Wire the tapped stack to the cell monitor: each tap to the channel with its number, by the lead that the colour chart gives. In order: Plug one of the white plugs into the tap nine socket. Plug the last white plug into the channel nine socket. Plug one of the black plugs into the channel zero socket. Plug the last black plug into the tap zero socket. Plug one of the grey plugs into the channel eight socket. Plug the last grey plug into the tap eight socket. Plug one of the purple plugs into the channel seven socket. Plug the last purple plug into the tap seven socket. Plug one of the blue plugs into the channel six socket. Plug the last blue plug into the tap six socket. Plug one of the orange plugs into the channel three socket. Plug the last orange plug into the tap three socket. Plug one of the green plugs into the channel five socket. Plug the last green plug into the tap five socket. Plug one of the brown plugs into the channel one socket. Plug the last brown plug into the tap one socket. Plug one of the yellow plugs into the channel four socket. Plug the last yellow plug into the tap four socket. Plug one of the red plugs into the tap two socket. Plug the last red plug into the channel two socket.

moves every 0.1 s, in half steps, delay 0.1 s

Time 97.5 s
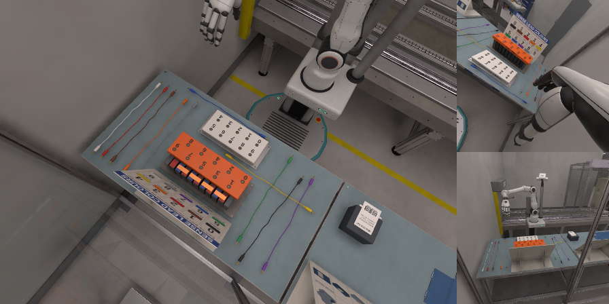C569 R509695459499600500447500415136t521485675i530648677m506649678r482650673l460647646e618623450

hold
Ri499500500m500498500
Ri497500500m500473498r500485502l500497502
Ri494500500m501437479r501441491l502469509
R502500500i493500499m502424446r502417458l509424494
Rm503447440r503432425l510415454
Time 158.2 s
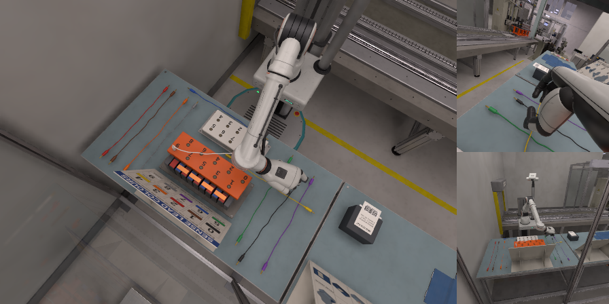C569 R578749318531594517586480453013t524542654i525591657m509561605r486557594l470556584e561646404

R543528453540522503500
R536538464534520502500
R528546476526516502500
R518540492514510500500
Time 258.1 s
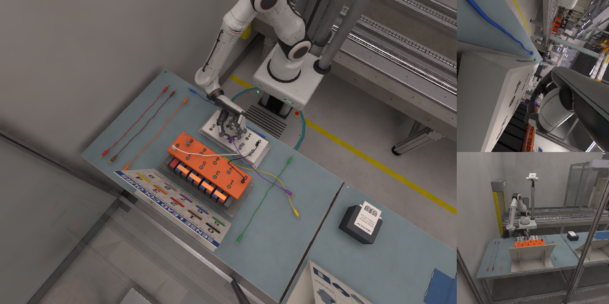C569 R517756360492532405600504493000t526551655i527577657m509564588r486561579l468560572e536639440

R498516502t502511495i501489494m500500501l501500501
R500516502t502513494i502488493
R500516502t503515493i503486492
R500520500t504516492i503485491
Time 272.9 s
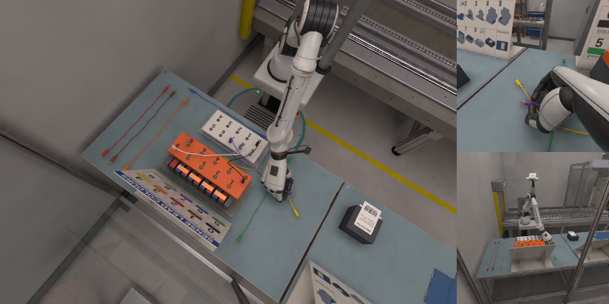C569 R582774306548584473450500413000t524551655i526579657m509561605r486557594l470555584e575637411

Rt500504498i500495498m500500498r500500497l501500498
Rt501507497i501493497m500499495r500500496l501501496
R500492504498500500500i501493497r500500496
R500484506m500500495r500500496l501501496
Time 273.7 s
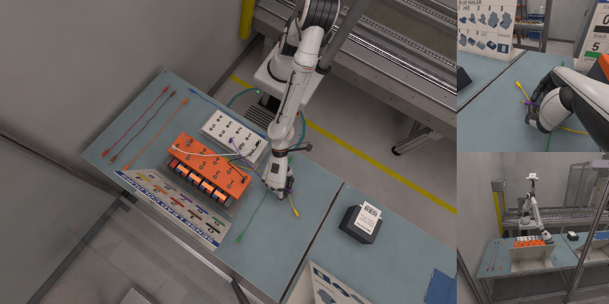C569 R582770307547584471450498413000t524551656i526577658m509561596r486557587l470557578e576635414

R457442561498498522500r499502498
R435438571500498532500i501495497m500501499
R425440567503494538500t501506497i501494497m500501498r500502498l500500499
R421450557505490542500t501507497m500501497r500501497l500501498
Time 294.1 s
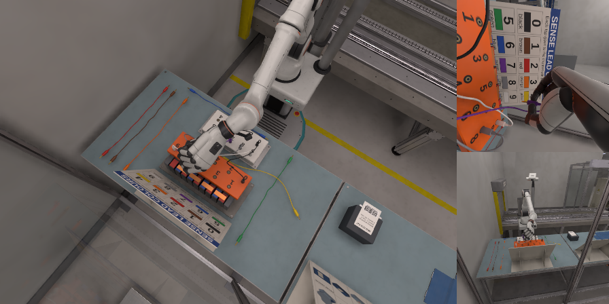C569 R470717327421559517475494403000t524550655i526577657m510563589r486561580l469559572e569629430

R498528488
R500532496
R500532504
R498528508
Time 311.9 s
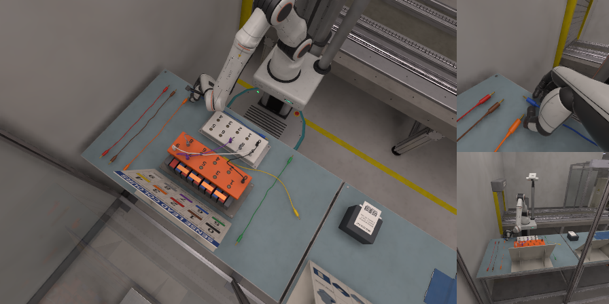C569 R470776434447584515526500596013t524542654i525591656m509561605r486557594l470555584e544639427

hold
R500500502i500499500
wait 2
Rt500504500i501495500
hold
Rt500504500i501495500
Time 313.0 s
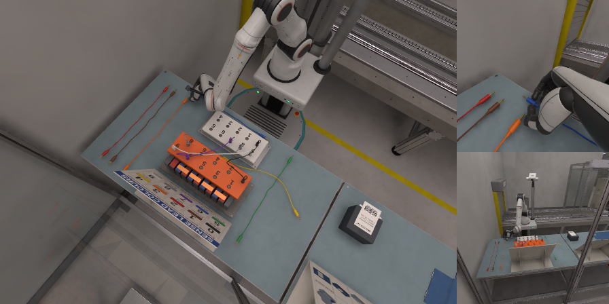C569 R470776434447584514526500596004t525547655i526583657m509562605r486557594l470555584e544639427

Rt499504500i500495500
Rt499505500i500498500
Rt500501499i501498498r500500499
Rt500503498i501496497m500500497r500500497l500500498
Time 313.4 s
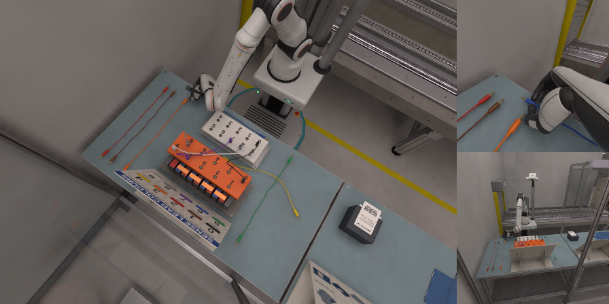C569 R470776434447584514526500596000t525549655i526580658m509561605r486557594l470555584e544639427

Rt500505497i501494496m500499495r500500496l501500496
R500494502i500495498r500500496l501501496
R502486502498500502500t500504499i500497499m500500495r500500496l501501496
R502472502496500504500t500502500i500499500m500500495r500500496l501501497
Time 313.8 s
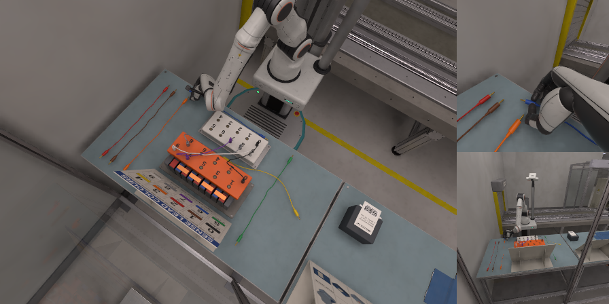C569 R471775435447584514526500596000t524550654i526578656m509561600r486557589l470556580e545638428

R500454504494500506500t501502500m500500496r500501496l500501497
R498436508494498508500m500501497
R498420514496492508500t501503499i501497499r499502498
R498402518498486506500
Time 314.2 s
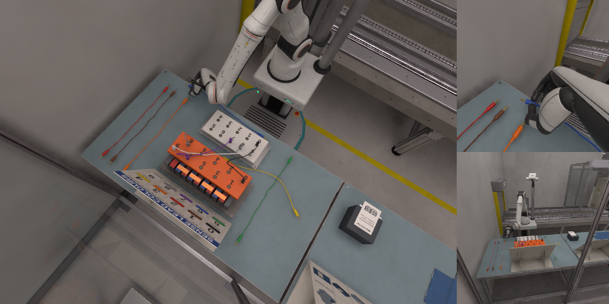C569 R470765435443581510525505597000t525550654i526578656m509562595r486558585l470557577e551633433

R494386520500480506500
R492378522504474506500
R490372522510470506500t501503499i500497499m500501499r500501499l500500499
R488368516514466506500t501504498i500496498m500501498r500501498l500501498
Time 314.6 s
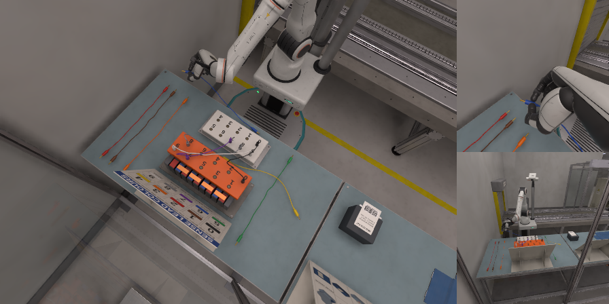C569 R469740439439579500507505600000t525550654i527578657m509562595r486559584l470557577e570624449

R488370508518464506500m500501497r500501497l500501497
R488378496522464506500t501505498i501495498m500501496r500501497
R486386484526464506500t500506498r500501497l500501498
R484396474530462504500
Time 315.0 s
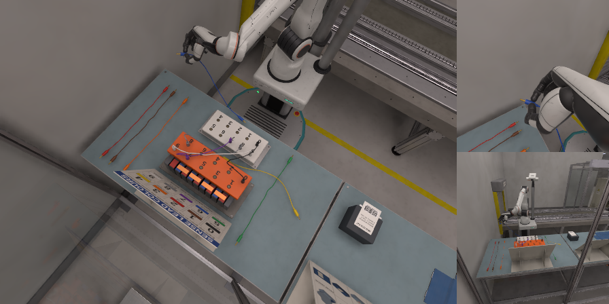C569 R466712440437578494480491598000t525550654i526578657m509564591r486560581l469559574e591623464

R484410466534464500500t501507497i501494497m500500499
R483422460538464499500i501493497r499501499
R481438458540466497500
R475452460544468495500
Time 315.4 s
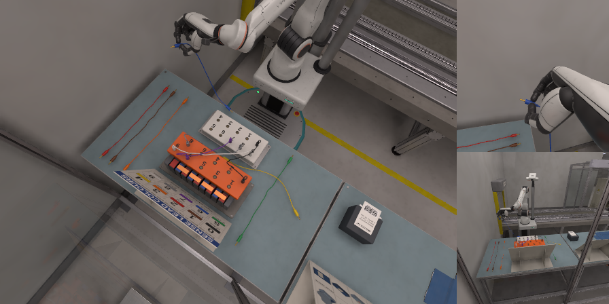C569 R463693433440580498454467583000t525551655i526577657m509564589r486561580l469559573e598624469

R471466462546470493500
R463474460550472489500
R453482459552474489500
R437484457552478489500
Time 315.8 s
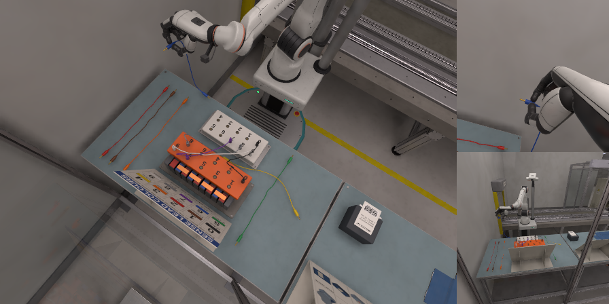C569 R456686426446582516435447555000t525551655i526577657m509564589r485561580l468559573e593623466

R423484455552480489500
R411482451550484491500
R399480447550484493500
R399482445548486495500
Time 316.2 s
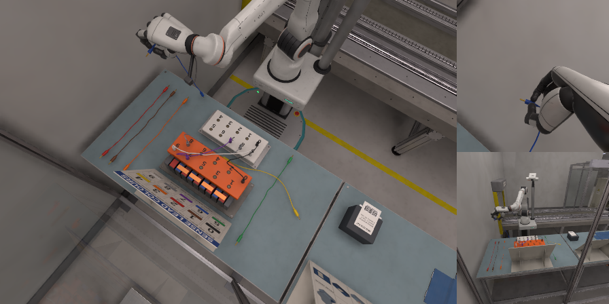C569 R439682417451577541424439523000t525551655i526577657m509564589r485561580l468559573e577623453

R405488443544486495500
R427500441538486497500
R451514441534486496500
R483530444528484494500
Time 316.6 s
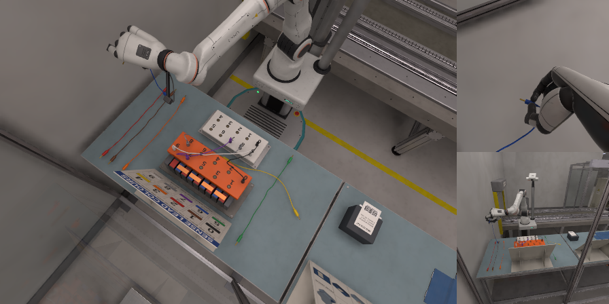C569 R420680406452564560419442496000t525551655i526577657m509564589r485561580l468559573e559629438

R515544448522484494500
R547552453516482492500
R569556459512482490500t500505498i501494497
R586552467510484488500i501495497
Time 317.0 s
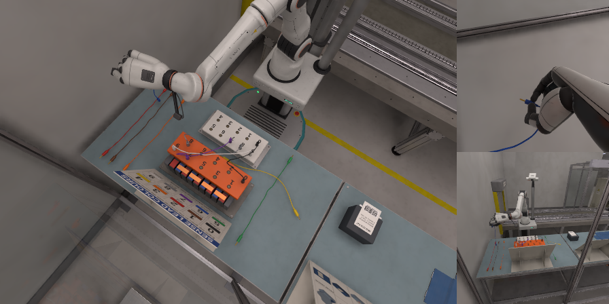C569 R425689395448556564417449477000t525551655i526577657m509564589r485561580l468559573e556631433

R598546477510484488500i501494497
R610538485510482490500t501506497
R616530492510482490500t501507497i501494496
R618530494510482488500
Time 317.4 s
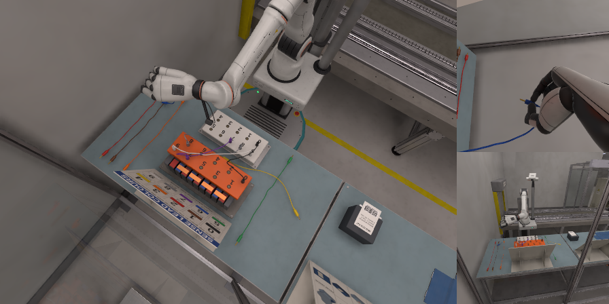C569 R446698389443554561418457462000t525551655i526577657m509564589r485561580l468559573e566627437

R622536494510480488500
R618546488512478488500
R614560480516476488500
R608578469520474488500
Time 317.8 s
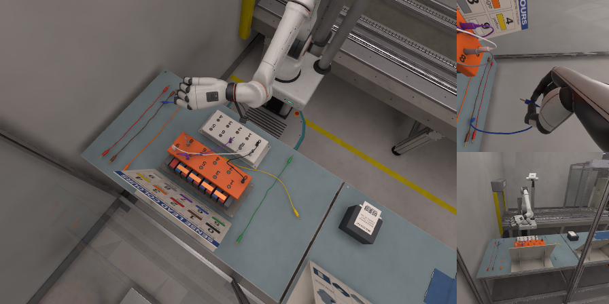C569 R472707386436553556424466444000t525551655i526577657m509564589r485561580l468559573e578623447

R603592461522474486500
R593598459524476486500
R581596459526480488500
R566594463524482490500
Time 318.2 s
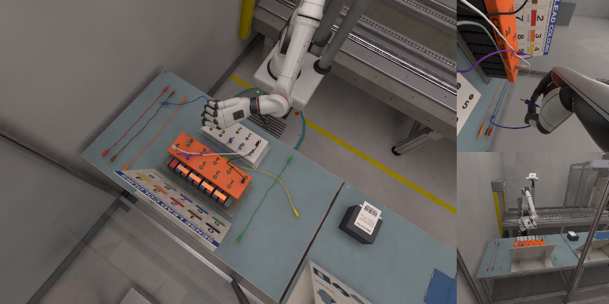C569 R493726377428548551436483425000t525551655i526577657m509564589r485561580l468559573e580624444

R550582471520486490500
R536568480516490492500
R524554486512494494500
R512538492508496494500
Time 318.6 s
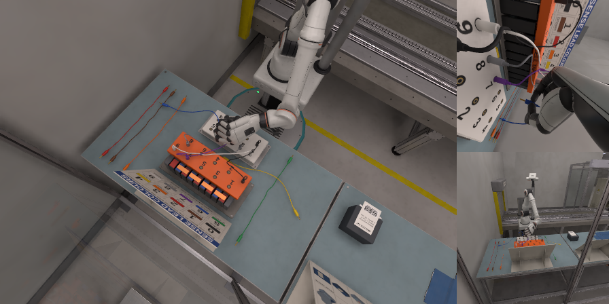C569 R503742370425543551443498418000t525551655i526577657m509564589r485561580l468559573e579628429

R504522498504498496500
R502512502
Rt501506498i501494497
Rt500504498i501496498
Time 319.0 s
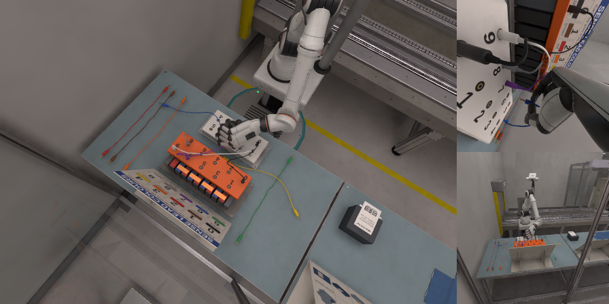C569 R504747370425542552444501417000t525551655i526577657m509564589r485561580l468559573e579630424

Rt500503499m500499502r500499502l501499502
Rm500499504r500499503
Rm500499504r500499503l501499503
Rm500500503r500499502l501499502
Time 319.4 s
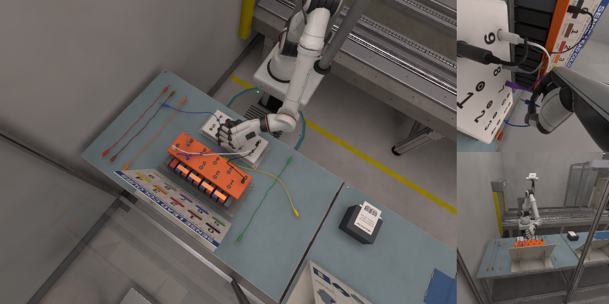C569 R504746369426543551444501417000t525551655i526577657m509563592r485560582l469558574e579630424

R500500502t500506497i501494497
R500504502500500498500t500509496i501492496m500500499r500500499l501500500
R502512502i501491495m500501498r500501498l500501498
R502520504502500496500m500501497r500501497
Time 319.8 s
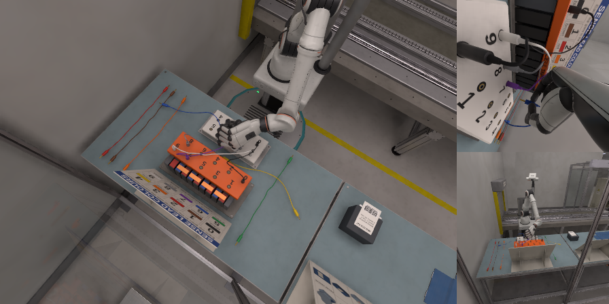C569 R504747370426543551444502417000t524551655i526577657m509563593r486559583l469558576e579630424

R502526504m500501497r500501497l500501498
R500526502502500496500r500501498
R500522502
R500516502m500500499l501500499
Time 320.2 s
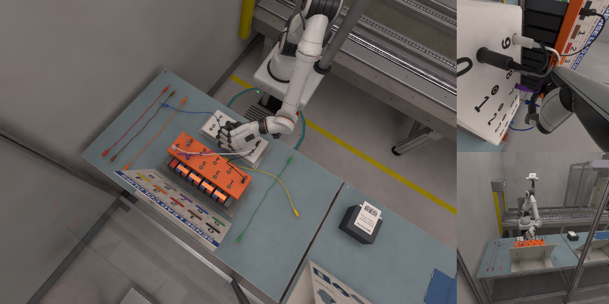C569 R505754370427544552444505418000t524551655i526577657m509564590r486561580l469559573e578632420

R500512502
R500510502
R500508502
R500508502
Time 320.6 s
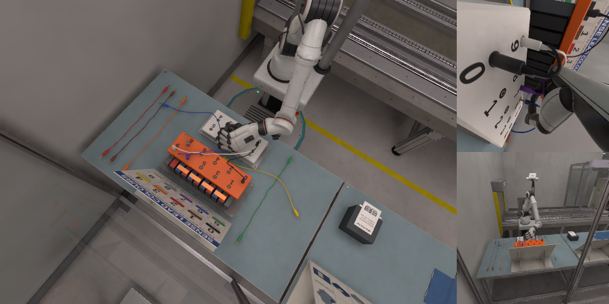C569 R505756370427544552444505417000t524551655i526577657m509564589r486561580l469559572e577633418

R500508502t501511495i502489494
Rt501513494i502488493
Rt502514493i503486492
Rt502516492i503484491
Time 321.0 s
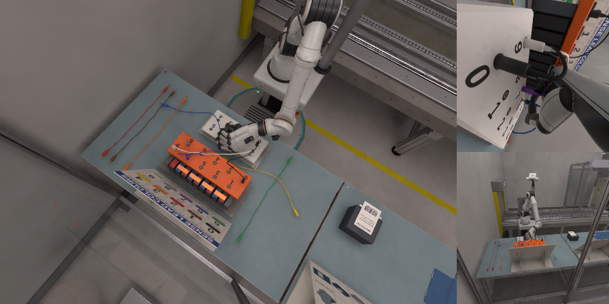C569 R505757370427544552444505417000t524551655i526577657m509564589r486561580l469559572e577633417

Rt503518491i504483490
R500504504t502518491i502481489
R502510506t503518491
R502514504t504517492i504483490r500501499
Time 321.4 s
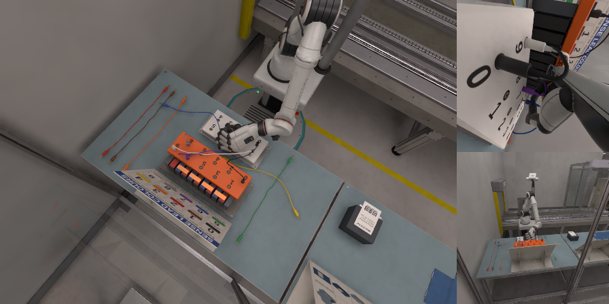C569 R505757370427544552444504417000t523552655i526577658m509564589r486561580l469559572e577634417

R502518504t504519491i504481489
R502516504
R502520504
R500524504i504480488
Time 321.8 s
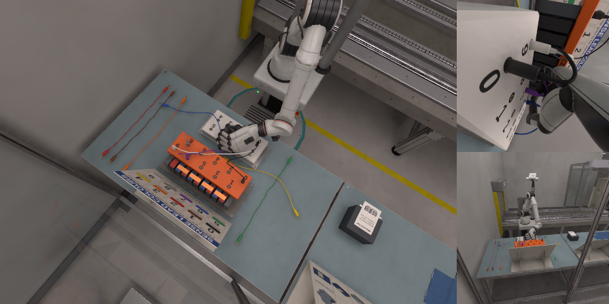C569 R505759369427544552444504417000t521552655i526578658m509564589r486561579l469559572e577635415

R500526506
R500526506
hold
hold
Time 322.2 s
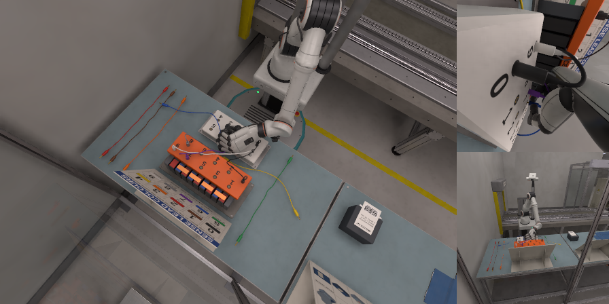C569 R505761369427545552444504417000t518552655i527577658m509564589r486561579l469559572e577636413

R500516506
hold
hold
R500508506t508517492i503483489m500499502r499500501l500500501
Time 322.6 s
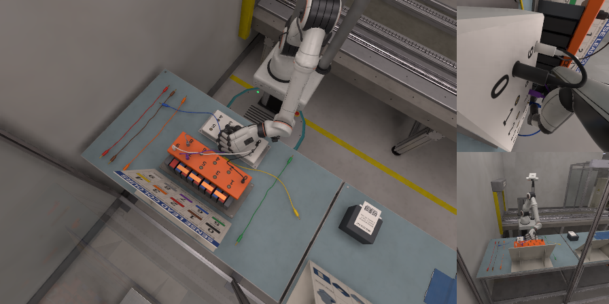C569 R505762369427545552444504417000t519552655i527577659m509564588r486561579l469559572e577636413

R500502506t507507496i501495494m500498507r499499502l501498505
Rt505495499i499509498m500498512r500498507l501497510
R500502504t504491500i498513498m500499509r500497508l501498507
Rt502489501i498514500m500500506
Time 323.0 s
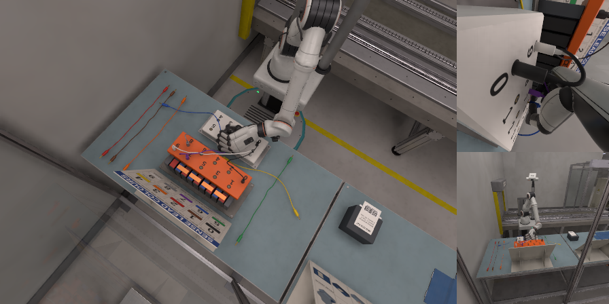C569 R505761370428545552444505418004t524548654i525585656m509562599r486559586l469556581e577635414

Rt501494501m499500506r500500503l501500502
Rm499500507r500500503l501500502
R500502504t500501500m499501508r500500503l500500503
Rm500501503r500500503l500500502
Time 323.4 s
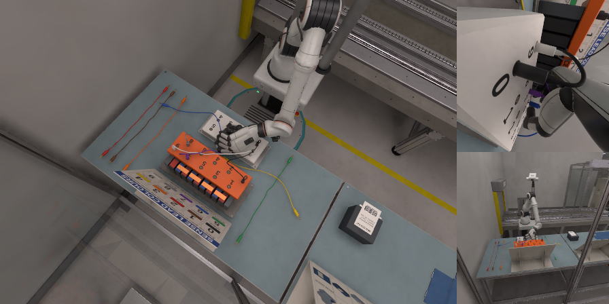C569 R505762370427545552444505417015t525542655i524593657m508561605r486558590l470556583e577635413

Ri500499500m501500500r500500502l501499502
Ri500498500m500500498r500499502
hold
R498500502i500498500m500500499
R496492504
R496482506
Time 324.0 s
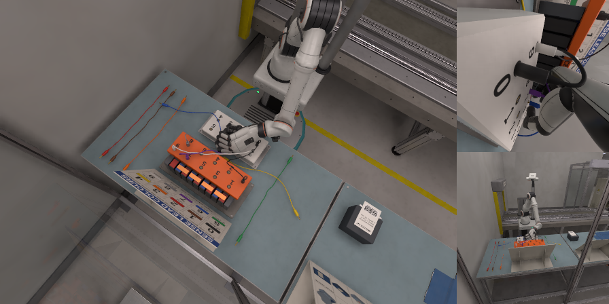C569 R505762370427545552444505417013t525543655i525592657m509562606r486557593l470555585e577635413

R496476506
R496472506
R496476504
R496484504
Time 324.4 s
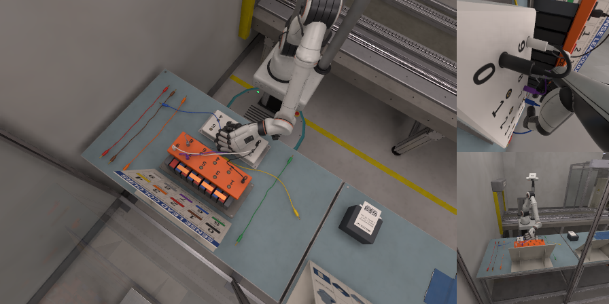C569 R505757370427544552444505417012t525543655i524591657m509562605r486557594l470555585e577633417

R498492502
hold
hold
hold
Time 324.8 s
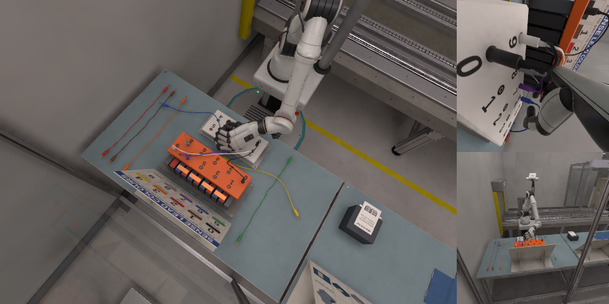C569 R504755371427544552444505417012t525543655i524591657m509562605r486557594l470555585e577632419

hold
Rt500502500i501497500
Rt500504500i501495500
Ri501495500
Rt500503500i500495500
